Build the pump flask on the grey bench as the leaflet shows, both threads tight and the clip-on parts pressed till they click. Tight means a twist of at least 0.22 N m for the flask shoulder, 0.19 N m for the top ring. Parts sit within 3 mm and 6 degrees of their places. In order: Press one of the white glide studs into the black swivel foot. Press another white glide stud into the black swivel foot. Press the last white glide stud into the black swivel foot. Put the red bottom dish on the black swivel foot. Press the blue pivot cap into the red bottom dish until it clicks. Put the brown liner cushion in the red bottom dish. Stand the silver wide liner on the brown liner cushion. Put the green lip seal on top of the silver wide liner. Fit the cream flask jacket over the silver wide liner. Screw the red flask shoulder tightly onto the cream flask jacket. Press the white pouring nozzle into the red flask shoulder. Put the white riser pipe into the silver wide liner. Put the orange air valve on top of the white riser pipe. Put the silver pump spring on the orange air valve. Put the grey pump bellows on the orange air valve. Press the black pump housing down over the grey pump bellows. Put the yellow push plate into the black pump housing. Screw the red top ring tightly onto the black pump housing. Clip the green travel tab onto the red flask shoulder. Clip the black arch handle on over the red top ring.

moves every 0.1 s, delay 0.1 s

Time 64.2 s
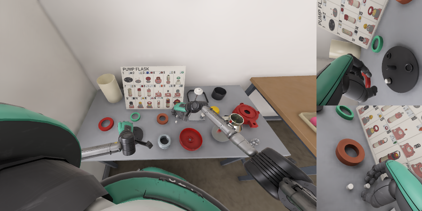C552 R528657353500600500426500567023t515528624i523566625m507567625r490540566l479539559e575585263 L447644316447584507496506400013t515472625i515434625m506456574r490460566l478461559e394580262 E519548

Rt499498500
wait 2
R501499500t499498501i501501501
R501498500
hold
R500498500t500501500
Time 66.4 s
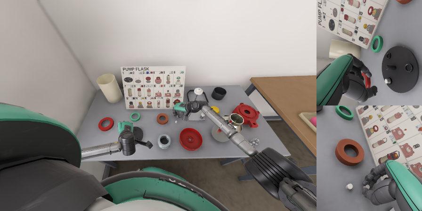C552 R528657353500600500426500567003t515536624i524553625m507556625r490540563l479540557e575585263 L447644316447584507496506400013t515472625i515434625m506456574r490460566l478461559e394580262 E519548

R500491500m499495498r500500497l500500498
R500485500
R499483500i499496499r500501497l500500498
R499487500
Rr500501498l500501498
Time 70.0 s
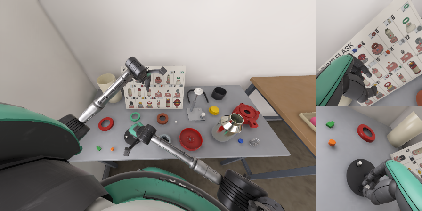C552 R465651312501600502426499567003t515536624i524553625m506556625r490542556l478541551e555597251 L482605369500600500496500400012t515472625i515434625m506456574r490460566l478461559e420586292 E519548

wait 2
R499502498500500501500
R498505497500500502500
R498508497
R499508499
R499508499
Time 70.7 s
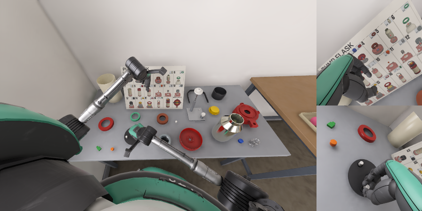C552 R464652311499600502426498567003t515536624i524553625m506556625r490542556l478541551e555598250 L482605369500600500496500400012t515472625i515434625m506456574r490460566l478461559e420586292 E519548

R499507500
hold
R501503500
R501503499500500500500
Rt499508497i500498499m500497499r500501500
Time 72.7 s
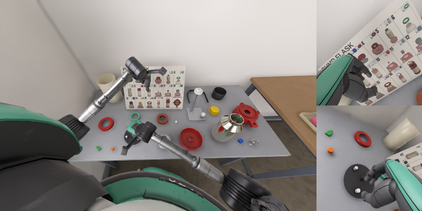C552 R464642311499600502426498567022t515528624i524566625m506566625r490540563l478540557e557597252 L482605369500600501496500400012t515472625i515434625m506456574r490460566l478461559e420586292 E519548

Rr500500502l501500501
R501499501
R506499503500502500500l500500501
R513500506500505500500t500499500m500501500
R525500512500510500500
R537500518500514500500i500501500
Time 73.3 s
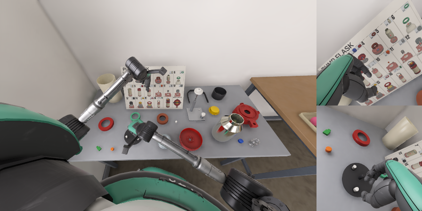C552 R467642312499600502429498570023t515528624i524566625m507566625r490540566l478539559e560597250 L482605369500600500496500400012t515472625i515434625m506456574r490460566l478461559e420586292 E519548

R547500522499517500500
R551500524499518500500t500499500i500501500m500501500
R552499525500519500500
R552499525500519499500i500501500
R552500524499519499500
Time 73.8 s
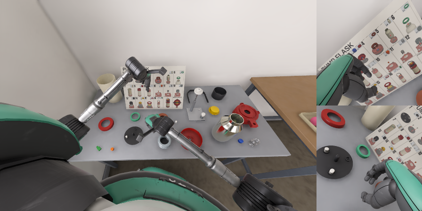C552 R491642324499600502453498588026t515526624i524567625m507567625r490540566l478539559e569597246 L482605369500600500496500400012t515472625i515434625m506456574r490460566l478461559e420586292 E519548

R552500525499519499500t500499500m500501500
R552500525500519500500
R552499525500519500500i500501500e513496501
R548503522500518500500
R541506519500515499500
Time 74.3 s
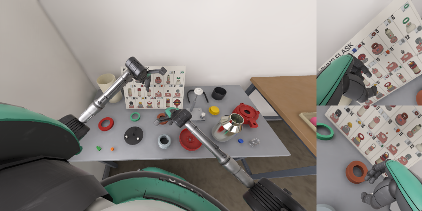C552 R517642337499600500484500599027t515526624i524568625m507568625r490540566l478539559e575596246 L482605369500600500496500400012t515472625i515434625m506456574r490460566l478461559e420586292 E519548

R524511511500509499500
R510512505
R501509501
R499504500
R499501499500500500500
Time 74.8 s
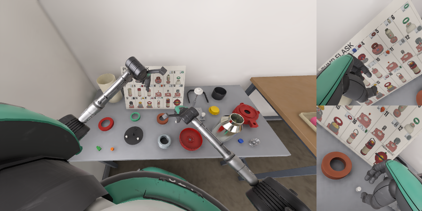C552 R525646341500600500495500600028t515526624i524568625m507568625r490540566l478539559e575596246 L482605369500600500496500400012t515472625i515434625m506456574r490460566l478461559e420586292 E519548

R500500499
hold
R500502500
R500506499
R499510499i500499500
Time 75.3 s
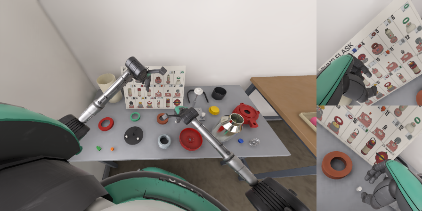C552 R525648341500600500495500600028t515526624i524568625m507568625r490540566l478539559e575596246 L482605369500600500496500400012t515472625i515434625m506456574r490460566l478461559e420586292 E519548

R500514499
R499516500t500502500m500499500
R500518499t501506499i500498500m499497499r500500498l501500499
R499515500t500502500i500499500m500499500r500500499l501500500
R500513500t500499500r500500501
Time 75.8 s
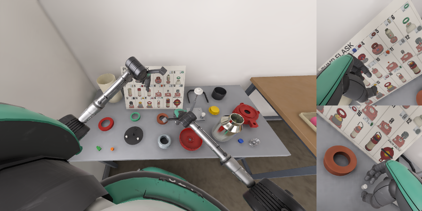C552 R525655341500600500495500600022t515529624i524566625m506566625r490540565l479539559e573597245 L482605369500600500496500400012t515472625i515434625m506456574r490460566l478461559e420586292 E519548

R500508500r500500501
hold
hold
R500500499t500499501
R500498499
hold
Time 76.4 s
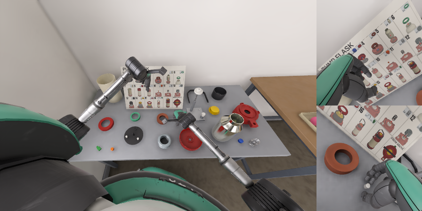C552 R525657341500600500495500600024t515527625i524566625m507567625r490540566l479539559e572597245 L482605369500600500496500400012t515472625i515434625m506456574r490460566l478461559e420586292 E519548

R501498500t500499500
hold
R500499500t500506500i500496500m500495500
hold
Rt500506500i500496500m500495500
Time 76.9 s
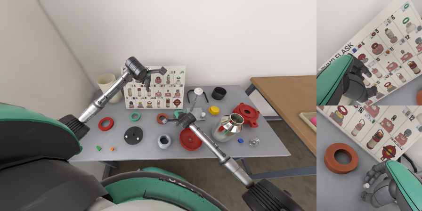C552 R525657341500600500495500600018t515531625i524563625m507563625r490540566l479539559e573597245 L482605369500600500496500400012t515472625i515434625m506456574r490460566l478461559e420586292 E519548

Rt500506500i500496500m500495500
Rt500505500i500496500m500495500
Rt500505500i500495500m500495500
Rt500506500i500495500m500495500
Rt500501500i500497500m500497500
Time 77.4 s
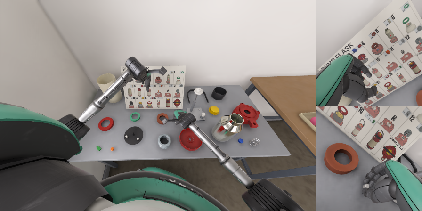C552 R525657341500600500495500600006t515537625i524558626m507557626r490540566l479539559e573597245 L482605369500600500496500400012t515472625i515434625m506456574r490460566l478461559e420586292 E519548

Rt500506498i499499499m499498499r500500499
Rt501510496i499497498m499496497r500500497l500500498
Rt501511496
Ri499494498m500496498r500500497l501500497
Rr500500497
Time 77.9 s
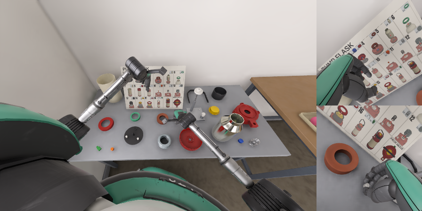C552 R525657341500600500495500600003t515539624i524559625m506555625r490540563l479539557e573597245 L482605369500600500496500400012t515472625i515434625m506456574r490460566l478461559e420586292 E519548

R500498500r500500497l501500498
R500493500r500500497l500500498
R500488501
R500484501m500497499r500501497l500500498
R500485500
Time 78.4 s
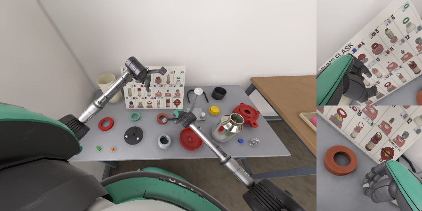C552 R525653341500600500495500600003t515539624i524558625m506555625r490540559l479540554e573597245 L482605369500600500496500400012t515472625i515434625m506456574r490460566l478461559e420586292 E519548

R500489500r500501498l500501498
R500496500
Rr499501499
hold
Rr499501499l500501499
R500496500500499500500 L500496500
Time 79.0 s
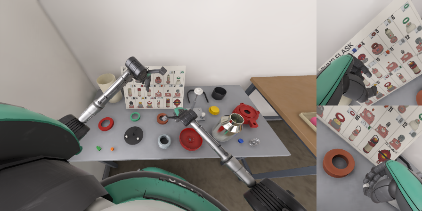C552 R525650341500600500495500600003t515539624i524558625m506555625r490542557l478541552e574597245 L482605369500600500496500400012t515472625i515434625m506456574r490460566l478461559e420586292 E519548

R499489500500497500500 L500490500
R494479499500494500500e508494505 L500480500
R485469497500490500500 L499469500499500500500
R470467494500486500500 L499466499
R455474492500483501500 L499472499
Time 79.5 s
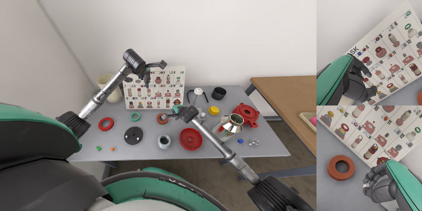C552 R521641340500600501485499599003t515539624i524558625m506555625r490542556l478542551e576595247 L482596370500600500496500400012t515472625i515434625m506456574r490460566l478461559e421585295 E519548

R446485490501482501500 L500484500
R442492489501483501500
R441497489501484500500 L500498500
R441499489500485500500
R442500489500485501500 L500499500500500499500
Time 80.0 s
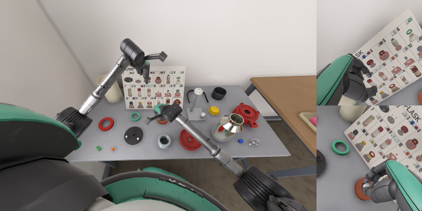C552 R491635334500600502455498589003t515539624i524558625m506555625r490542556l478542551e565594254 L482590369500600500496500400012t515472625i515434625m506456574r490460566l478461559e422582298 E519548

R441500488501485501500e474494515 L500500500
R441502488501484501500e479487523
R441506489501483501500t500508498i499493498r500501499e481479530
R452516491501483501500e484477529
R468529494501486501500e488481522
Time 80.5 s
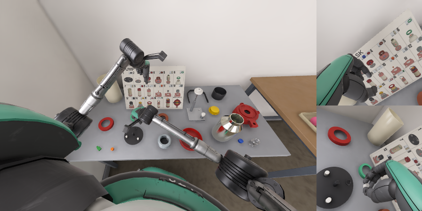C552 R463638328498600503432497573002t515539625i524558625m506555625r490543556l478542551e553587265 L482590369500600500496500400012t515472625i515434625m506456574r490460566l478461559e422583298 E519548

R486534497500490501500e492489512
R496528499e494497504
R500516500e497500499
R500508499
hold
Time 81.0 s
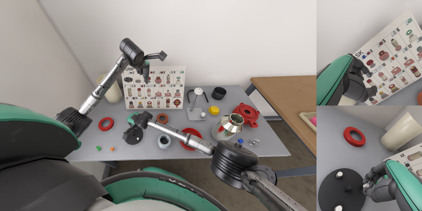C552 R459650328498600502426497567002t515539625i524557625m506555625r490543556l478542551e550584268 L482590369500600500496500400012t515472625i515434625m506456574r490460566l478461559e422583298 E519548

hold
hold
R501502501
R502505501
R501508501
R501509500
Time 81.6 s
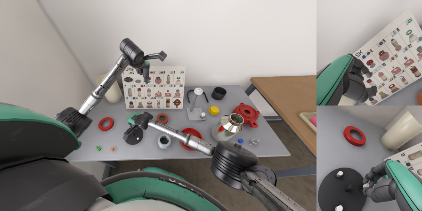C552 R459651328497600503426496567002t515539625i524557625m506555625r490543556l478542551e550585268 L482590369500600500496500400012t515472625i515434625m506456574r490460566l478461559e422583298 E519548

R500508500
R500508500
hold
hold
hold
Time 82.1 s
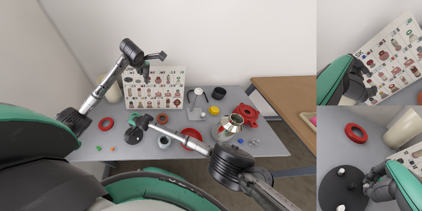C552 R459654328497600503426496567002t515539625i524557625m506555625r490543556l478542551e548585267 L482590369500600500496500400012t515472625i515434625m506456574r490460566l478461559e422583298 E519548

Rt501504499i499497499m500499500
Rt500499500i500499500m500499500
Ri500501500m500501500
Rt500499500i500502500m500502500
Rt500499500i500503500m500503500
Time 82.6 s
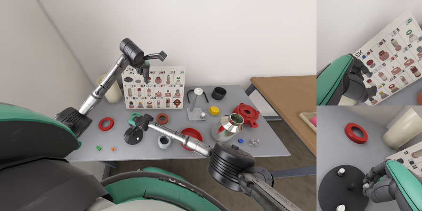C552 R459655328497600503426496567005t515537625i525558626m506555625r490543556l478542551e548585267 L482590369500600500496500400012t515472625i515434625m506456574r490460566l478461559e422583298 E519548

Rt500498500i500503500m500504501
Rt500491500i500508500m500511501r500499504l500500502
Ri499506500m500513501l500499503
Rt500494499i499503500m500513501r500498507l501498506
R500499500m500503500
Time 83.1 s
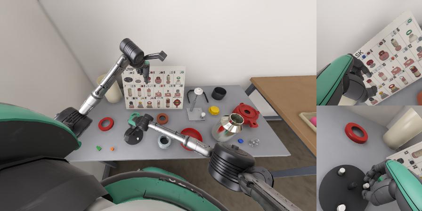C552 R459655328497600503426496567023t515529625i524566626m506567625r490542559l478541554e548585267 L482590369500600500496500400012t515472625i515434625m506456574r490460566l478461559e422583298 E519548

Rm500498500r500500503l500500503
Rr500500502l500500502
Rm500498500r500500502
hold
R500497500r500500502l501500501
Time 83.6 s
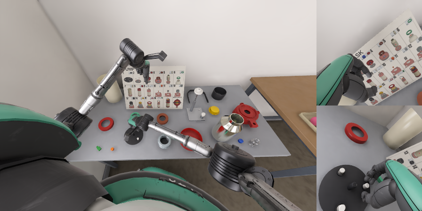C552 R459655328497600503426496567023t515528624i524566625m506566625r490541565l478540559e549585267 L482590369500600500496500400012t515472625i515434625m506456574r490460566l478461559e422583298 E519548

R500492500
R500483500
R500473500
R500471500
R500477500
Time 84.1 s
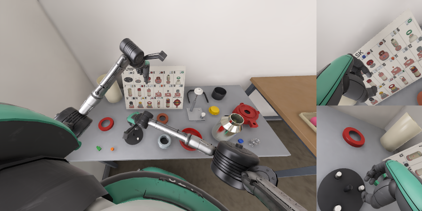C552 R459645328497600503426496567023t515528624i524566625m506566625r490541566l479540559e552584269 L482590369500600500496500400012t515472625i515434625m506456574r490460566l478461559e422583298 E519548

R500487500
R500494500
R500498500
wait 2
Rt500498501i500503500
Rt500484502i501520500m500511501r500499505l500499501
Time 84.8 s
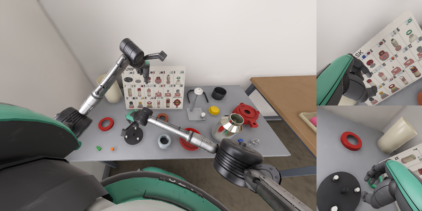C552 R459642328497600503426496567024t515527624i524566625m506566625r490541566l479540559e552583269 L482590369500600500496500400012t515472625i515434625m506456574r490460566l478461559e422583298 E519548

Rt500462499i500543494m500533499r498509529l500500516
Rt500448487i498549487m499547492r496544547l497519540
Rt498457483i496538484m498547484r496580533l492561538
Rt498474485r497572509l490580508
Rt501489490i499511492r502545490l492561484
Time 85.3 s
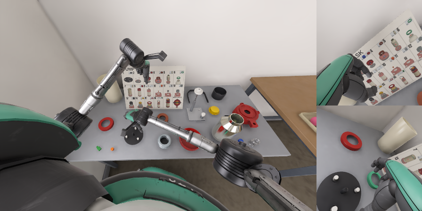C552 R459642328497600502426496567096t513471613i521623612m505620615r485601616l473580606e552583269 L482590369500600500496500400012t515472625i515434625m506456574r490460566l478461559e422583298 E519548

Ri500505496m499506495r502518491l498528480
Rm500504497r502508495
R503499499l501504496
R509497498500501500500m500501500
R519494496500502500500e521500499
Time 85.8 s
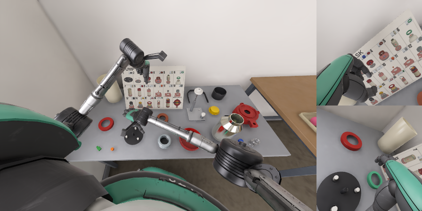C552 R460642328497600503426496567096t515464606i521630607m504630608r487630605l469625583e554583269 L482590369500600500496500400012t515472625i515434625m506456574r490460566l478461559e422583298 E519548

R531491494500503500500
R543489492500504499500
R550490490499504499500
R554492488499505499500
R555494488499505500500
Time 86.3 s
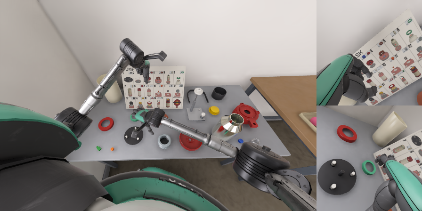C552 R478638324498600503430497571096t515464606i521630607m504630608r487631604l469625583e574584264 L482590369501600500496500400012t515472625i515434625m506456574r490460566l478461559e422583298 E519548

R555497488499505499500e546494479
R555499489499505499500e544491478
R556501489499505499500
R556502489498505499500
R555503488498504499500
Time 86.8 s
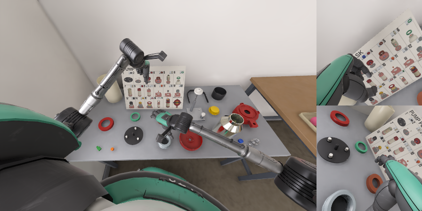C552 R506637319499600502437497577096t515464606i521630607m504630608r487631604l469625583e596581252 L482590369501600500496500400012t515472625i515434625m506456574r490460566l478461559e422583298 E519548

R555503488499504499500
R556503488499505499500
R555502489499505500500
R552504489499505500500e526479473
R546508490499504499500e521481477
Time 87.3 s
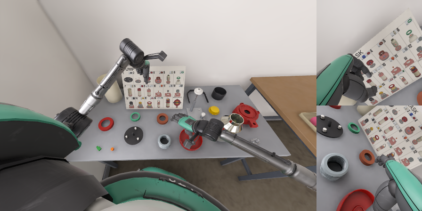C552 R534638313499600501443499582096t515464606i521630607m504630608r487631604l469625583e612572236 L482590369501600500496500400012t515472625i515434625m506456574r490460566l478461559e422583298 E519548

R533512493
R517514497
R505512499500500500500
hold
hold
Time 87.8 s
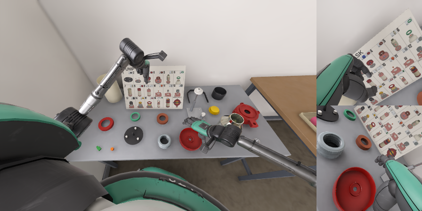C552 R545643311500600500446500584096t515464606i521630607m504630608r487631604l469625583e615569232 L482590369500600500496500400012t515472625i515434625m506456574r490460566l478461559e422583298 E519548

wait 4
R499499501
hold
hold
hold
R498507499
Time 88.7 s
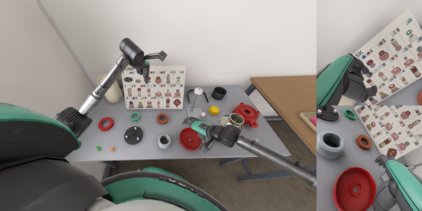C552 R545643311500600500446500584096t515464606i521630607m504630608r487631604l469625583e614570232 L482590369500600500496500400012t515472625i515434625m506456574r490460566l478461559e422583298 E519548

R495514498500501500500
R494523498
R496526499
R498525499
R499520499
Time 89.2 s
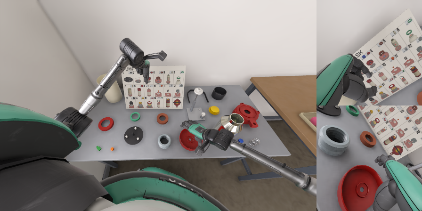C552 R543654311500600500446500584096t515464606i521630607m504630608r487631604l469625583e611575233 L482590369500600500496500400012t515472625i515434625m506456574r490460566l478461559e422583298 E519548

R500511499
hold
hold
hold
Rt500504505i500495504m500495504r500495504l501496505
hold
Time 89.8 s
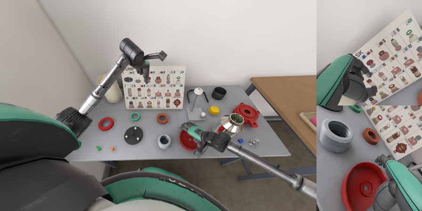C552 R543656311500600500446500584096t515465607i521628608m504629609r487629605l469624584e610576233 L482590369500600500496500400012t515472625i515434625m506456574r490460566l478461559e422583298 E519548

R500500500i500496504m500495505r500496504l501497504
Rt500503502i500497503m500495504r500496504l502496504
Rt500503502i500496503m500495504r500496504l502496504
Rt500503502i500495504m500495504r500495504l501496504
Rt500503502m500495503r500494504l500497503
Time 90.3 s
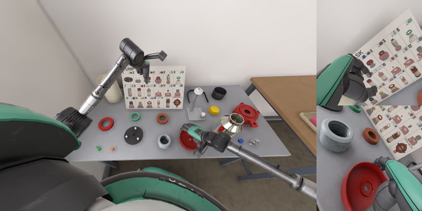C552 R543657311500600500446500584096t515470612i521621614m504621616r488622612l472618592e610576233 L482590369500600500496500400012t515472625i515434625m506456574r490460566l478461559e422583298 E519548

Rt500503502m500495504r500494504l500496503
Rt500498499i500501499m500497502r500495504l500496504
R500500500t500507504i500494503m500497501l500496503
Rt500519508i500488505m500495500r500498501
Rt501528511i500484506m500491501
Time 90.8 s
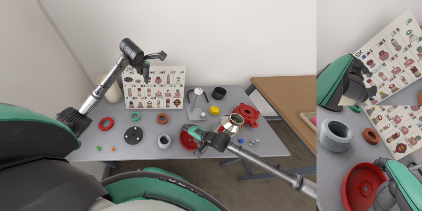C552 R543656311500600500446500584096t515472614i521619616m504617619r488615617l472612597e610576233 L482590369500600500496500400012t515472625i515434625m506456574r490460566l478461559e422583298 E519548

Rm500491502r500496501
R500499500t501527509i499482507m500487504r500493502l500498502
R500494500t500526508
R500489500r501495502
R500484501t497526507m501487503
